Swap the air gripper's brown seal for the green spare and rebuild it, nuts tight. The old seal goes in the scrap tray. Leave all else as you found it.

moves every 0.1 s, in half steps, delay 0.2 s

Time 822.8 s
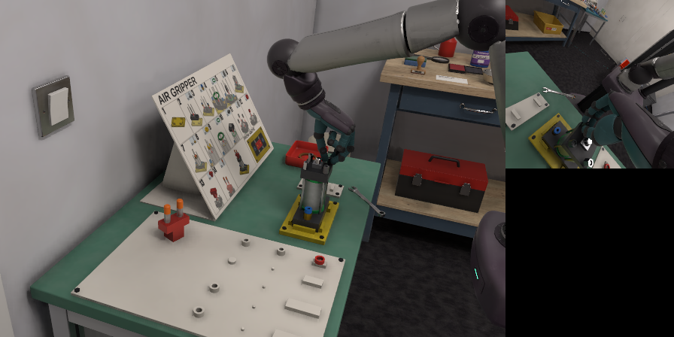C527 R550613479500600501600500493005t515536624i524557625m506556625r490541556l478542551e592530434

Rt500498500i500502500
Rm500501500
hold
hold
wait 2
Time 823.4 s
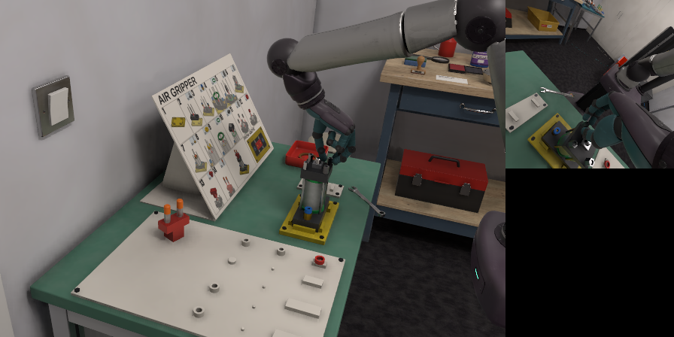C527 R550613479500600500600500492011t515534624i524560625m506559625r490541556l478542551e592531435

R504490501500480500500
R504480501500458498500
R504474499500418500500m500501500r500500503l501498502
R504474499500386500500t500499500i500501500r500500504l500498504
R502480498500362500500m500502500r500500507l500499504
R502486500500352500500l500499502
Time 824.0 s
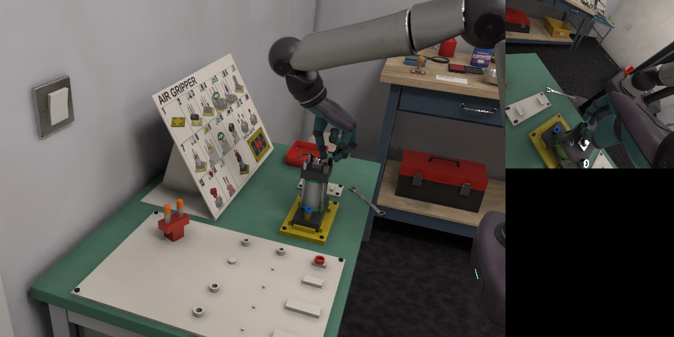C527 R550611479500600500598500519011t515534624i524560625m506560625r490541558l479541552e598527432

R502494500500346500500r500500504l500500502
R502498498502344500500
R502506498502346500500r500500502l500500502
R502514496502350500500
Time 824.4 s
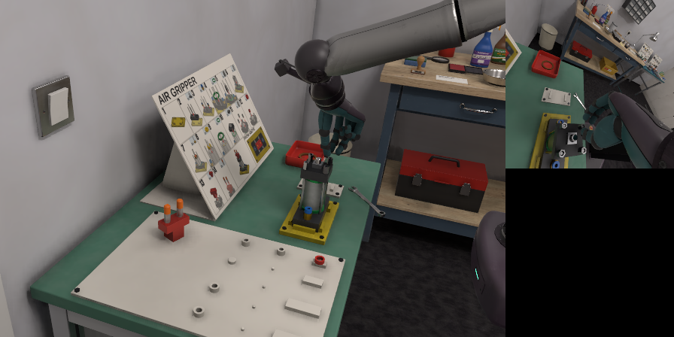C527 R550609479500600499555501584014t515533624i524561625m506561625r490540564l478540556e616519429

R504522499502368500500l501500502
R504524499502390502500
R504518499502428502500
Rt500505500i500496500m500496500l500499501
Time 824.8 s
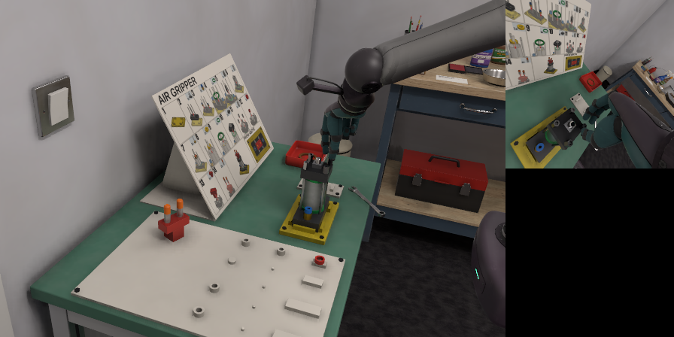C527 R550611479501600499480501598013t515533624i524561625m506561625r490540566l479540558e633515430

hold
Ri500496500m500496500
Rt500504500i500496500m500495500
Rt500499500i500496500
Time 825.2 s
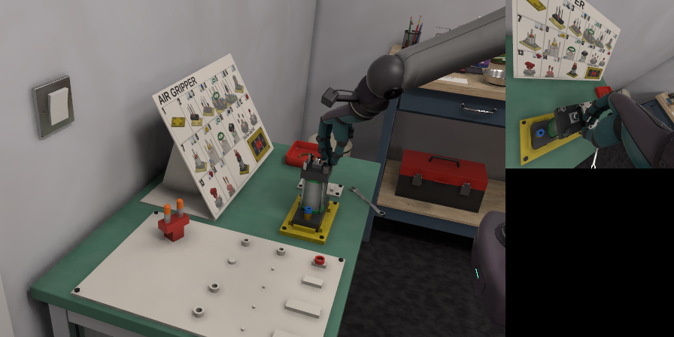C527 R550613479500600500457500590007t515536624i524558625m506558625r490540566l479539559e636515430

Rt500499500i499500500m500495500
Rt500504498i499499499m500499499
Rt501509497i499497498m500498498r500500498l500501499
Rt501513496i499494498m500496497r500500497l501500497
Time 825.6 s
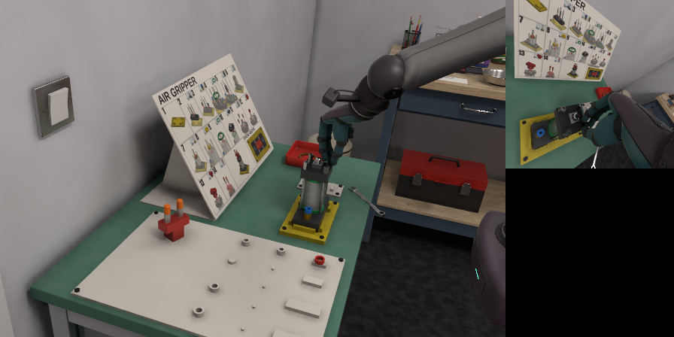C527 R550613479500600500457500590005t515536624i524556625m506555626r490540566l479539559e636515431

Rl501501497
R502498502500504500500r500500497
R502500502500524500500t501510497m499495498r500500497l501501498
R502500502500550500500l500500498
